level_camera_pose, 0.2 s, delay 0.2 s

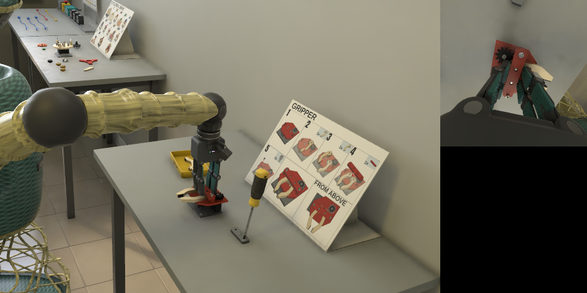R 6 688 1256, 0 100 0, -89 0 -45, 26. Base. Camera 769, 3 41 91, 100 -7 0
R501672564500600500411500455026 B500500500

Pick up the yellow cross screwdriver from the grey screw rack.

R501671564500600500411500455040
